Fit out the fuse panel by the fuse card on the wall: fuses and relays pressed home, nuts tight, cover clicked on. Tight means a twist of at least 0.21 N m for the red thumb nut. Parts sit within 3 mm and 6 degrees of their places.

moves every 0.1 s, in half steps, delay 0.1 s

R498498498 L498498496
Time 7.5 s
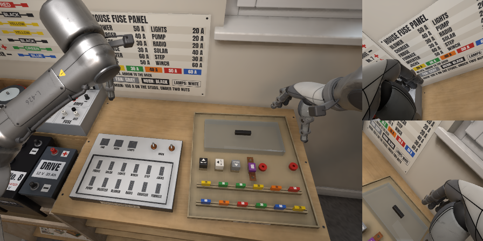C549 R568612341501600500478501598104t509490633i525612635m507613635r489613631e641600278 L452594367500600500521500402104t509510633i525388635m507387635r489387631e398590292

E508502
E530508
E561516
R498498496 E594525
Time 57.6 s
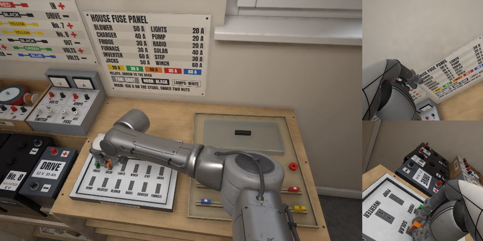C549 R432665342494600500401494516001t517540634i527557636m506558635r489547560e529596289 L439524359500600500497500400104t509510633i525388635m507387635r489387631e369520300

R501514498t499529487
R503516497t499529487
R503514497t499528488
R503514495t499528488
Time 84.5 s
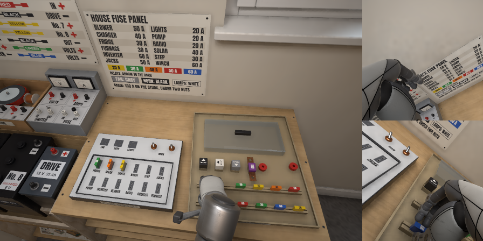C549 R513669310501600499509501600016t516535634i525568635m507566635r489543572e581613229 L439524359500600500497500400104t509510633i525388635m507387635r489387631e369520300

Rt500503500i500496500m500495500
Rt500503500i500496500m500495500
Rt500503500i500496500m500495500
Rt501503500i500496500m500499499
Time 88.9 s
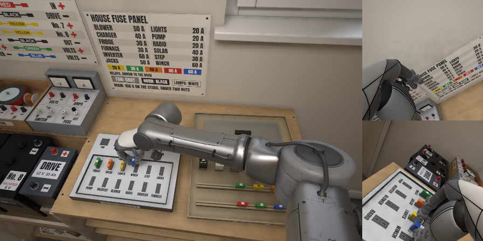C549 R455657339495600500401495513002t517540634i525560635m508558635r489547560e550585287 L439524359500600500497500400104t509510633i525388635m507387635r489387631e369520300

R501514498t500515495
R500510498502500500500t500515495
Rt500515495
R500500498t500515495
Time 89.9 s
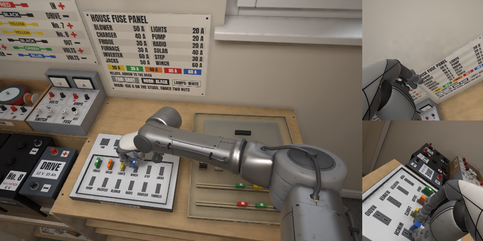C549 R455661340494600500401495513002t517540634i525560635m506558635r489547560e549587286 L439524359500600500497500400104t509510633i525388635m507387635r489387631e369520300

R501502496501486498500t500515495
R501502496501490498500t500515495
R499502496501494498500t500515495
R499502496t500515495
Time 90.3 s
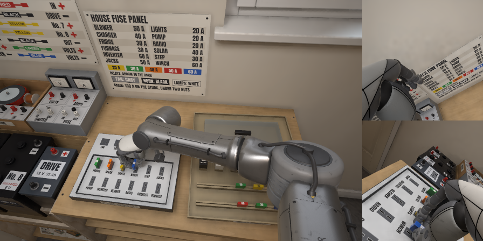C549 R455662339495600501400495504002t517540634i525560635m506558635r489547560e547586287 L439524359500600500497500400104t509510633i525388635m507387635r489387631e369520300

R499502496t499515495
R501502498t499515495
R500502498t499515495
R500504498t499515495
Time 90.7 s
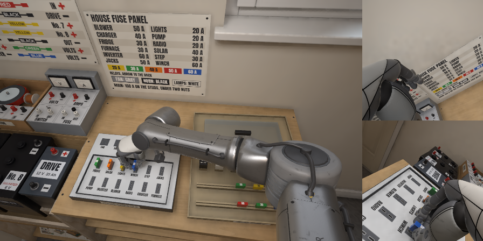C549 R455663339496600501400496503002t517540634i525560635m506558635r489547560e547586287 L439524359500600500497500400104t509510633i525388635m507387635r489387631e369520300

R500504498t499515495
R501504498t499515495
R501506496t499514495
Rt499514495
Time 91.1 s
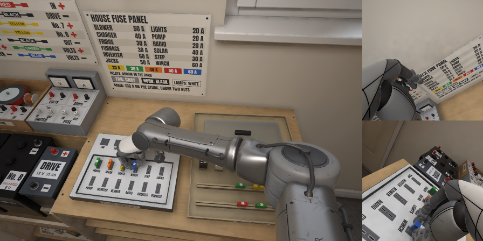C549 R455664339496600501400496503002t517540634i525560635m506558635r489547560e547587287 L439524359500600500497500400104t509510633i525388635m507387635r489387631e369520300

R500506498t499514495
Rt499515495
R501502496t499514495
Rt499514495
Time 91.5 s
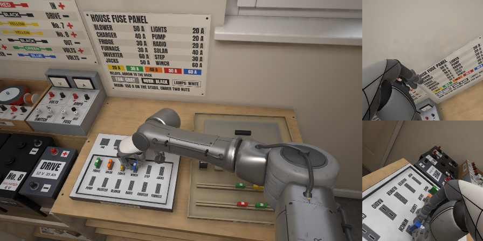C549 R455664339496600501400496503002t517540634i525560635m506558635r489547560e546587287 L439524359500600500497500400104t509510633i525388635m507387635r489387631e369520300

Rt499518494i499492497m500490495
R500504498t500527488i498488495m499486492r500499501
R501506498t501529487i497487494m499485491
R501508496t501529487
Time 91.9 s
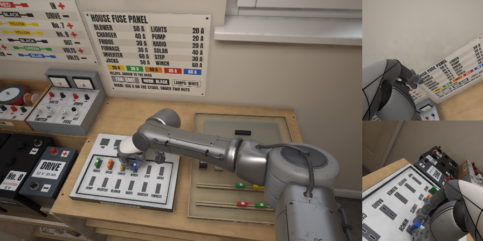C549 R455665339496600501400496503002t517540634i526559635m507557635r489547560e546587287 L439524359500600500497500400104t509510633i525388635m507387635r489387631e369520300

R501510496t500528487r499500499
R501512498t500529488i498487495m504485492
R501512498t500528488
R500514498t499528488
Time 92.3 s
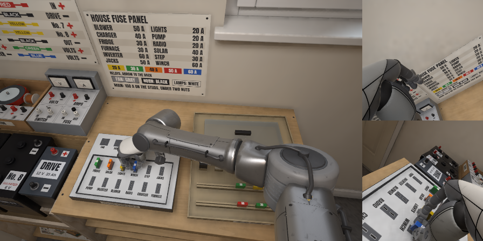C549 R455665339496600501400496503001t517541634i524559635m502557634r489546560e546588287 L439524359500600500497500400104t509510633i525388635m507387635r489387631e369520300

R500516498t499528487i498486494
R501516498t499528487
R501514496t499528487
R501516496t498528487
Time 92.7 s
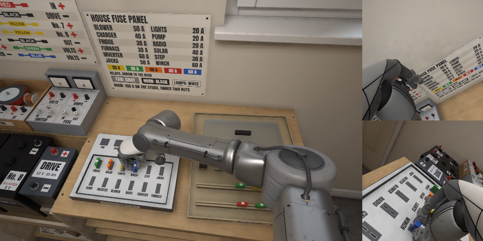C549 R455666339496600501400496503001t517541634i525559635m504557634r488546560e546588287 L439524359500600500497500400104t509510633i525388635m507387635r489387631e369520300

R501518496t498528487
Rt503530487m502486493
Rt503530487
Rt503530487
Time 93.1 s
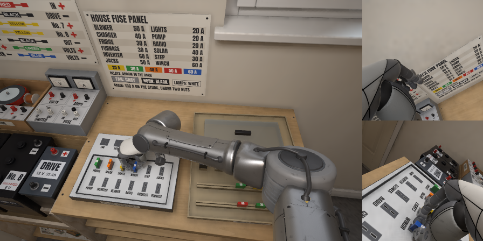C549 R455666339496600501400496503001t517541633i525559635m505557634r488546560e546589287 L439524359500600500497500400104t509510633i525388635m507387635r489387631e369520300

Rt503529487m496486493
Rt503528488i497488495m496487493
R501512496t503525490i498489496m497488494
R501506496t502522491i498490496m498489494
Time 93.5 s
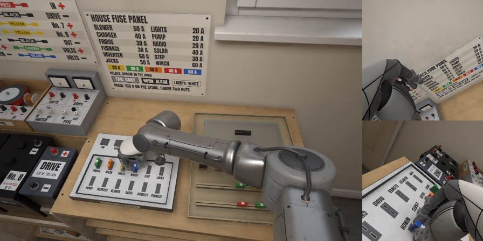C549 R455667339496600501400496503001t517541633i525559635m507557635r488546560e546589287 L439524359500600500497500400104t509510633i525388635m507387635r489387631e369520300

R501502496t502521492i499491496m498490495
R501496496t502519493
R501494496t502519494i498491497m499491496
R501494496t502518494i498491497
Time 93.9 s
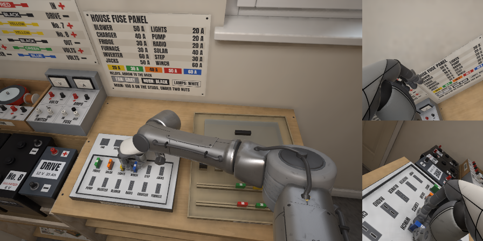C549 R455666339496600501400496503002t517541634i526560635m507558635r488546560e546588287 L439524359500600500497500400104t509510633i525388635m507387635r489387631e369520300

Rt502518494
R500494498t502517494
Rt502517494m500490495
Rt501517494
Rt501513495i499493497m500493496
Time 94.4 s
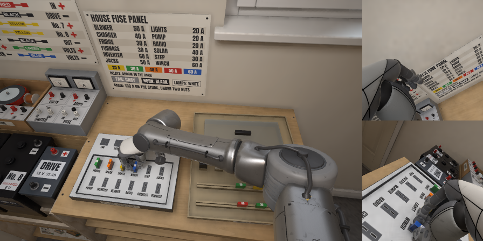C549 R455666339496600501400496503002t517541634i526560635m507558636r488546560e546588287 L439524359500600500497500400104t509510633i525388635m507387635r489387631e369520300

Rt500504499i499498499m499498499
R501496496t500499500i500501500m499500500
Rm499501500
R499494496i500501500
R500488498t500500499m500501500
R500482498t500498500i500503500m500503500
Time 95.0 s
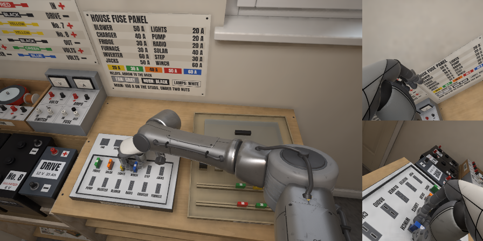C549 R455666339496600501400496503006t517538634i526562636m506560636r488546560e547588287 L439524359500600500497500400104t509510633i525388635m507387635r489387631e369520300

R500474498t499494499i500507499m500509499r500499503
R500468498t499491500i500508500m500510499r501499506
R499466496t499494500i500505500m500507499
R499470496t500498500r500499506
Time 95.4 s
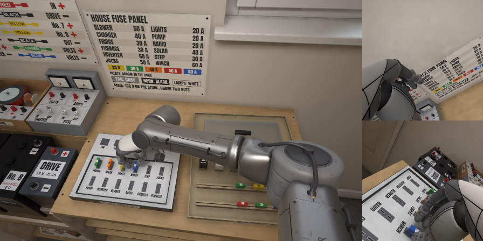C549 R455661339496600501400496503018t516533634i526568635m506568635r489545563e548586287 L439524359500600500497500400104t509510633i525388635m507387635r489387631e369520300

R499480496t500501500m501500500r500499505
Rr500499505
Rr500499503
R501500498
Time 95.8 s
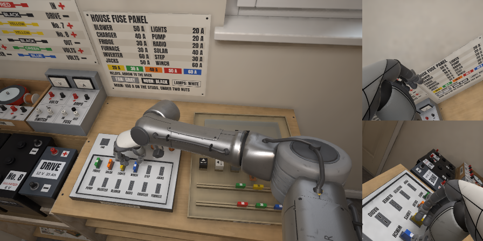C549 R455656339496600501400496503023t515531634i526570635m507570635r489544570e549584288 L439524359500600500497500400104t509510633i525388635m507387635r489387631e369520300

hold
hold
hold
R501498498
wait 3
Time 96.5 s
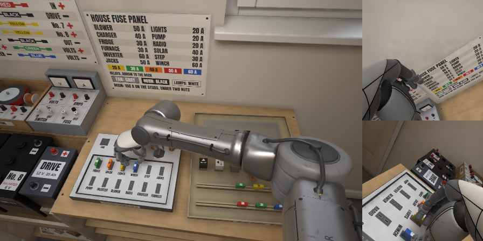C549 R455657339496600501400496503022t515531634i526570635m507570635r489543571e549584288 L439524359500600500497500400104t509510633i525388635m507387635r489387631e369520300

R507496494500504500500t500499500i500501500e502492501
R517492494500510498500t500498500i500502500m500502500
R533486492500518494500
R544482487500526494500i500502500
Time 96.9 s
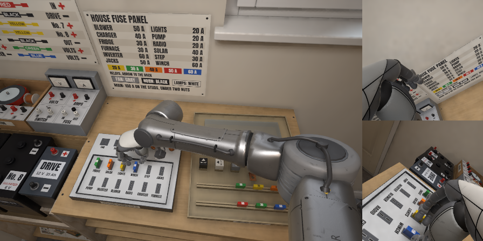C549 R458656338497600501400497508025t515530634i526571635m507571635r489543571e551582287 L439524359500600500497500400104t509510633i525388635m507387635r489387631e369520300

R552486485499530496500t500499500m500501500
R556494486500532498500
R559496487500534498500
R561498487500534500500
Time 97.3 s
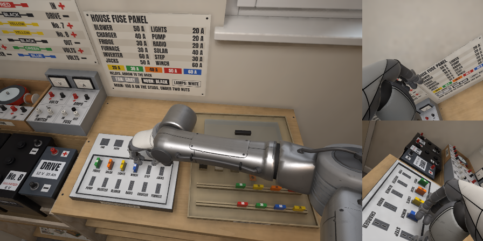C549 R469654336501600501405500530027t515529634i526573635m507572635r489543571e562581281 L439524359500600500497500400104t509510633i525388635m507387635r489387631e369520300

R561500487500536500500
R563500486500538500500
R562500484500538500500
R564500484500538500500
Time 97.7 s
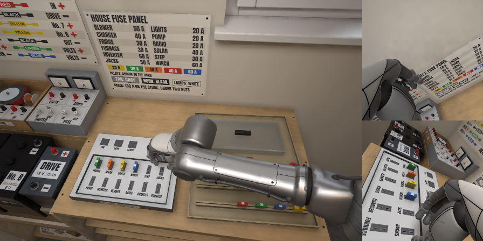C549 R483653334500600500417500555027t515529634i526573635m507572635r489543571e573584271 L439524359500600500497500400104t509510633i525388635m507387635r489387631e369520300

R564500486500538500500
R564500486500538498500
R564500486500538498500
R563500486500536498500
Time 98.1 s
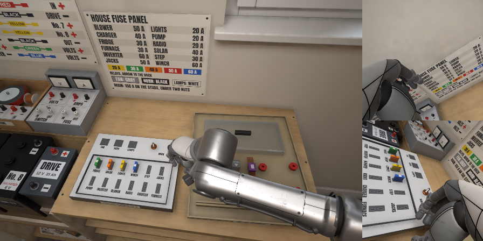C549 R497654331500600500435501576027t515529634i526573635m507572635r489543571e581588259 L439524359500600500497500400104t509510633i525388635m507387635r489387631e369520300

R561502487500536498500
R559502487502536500500
R559502487502536500500e519508462
R556502486500534498500
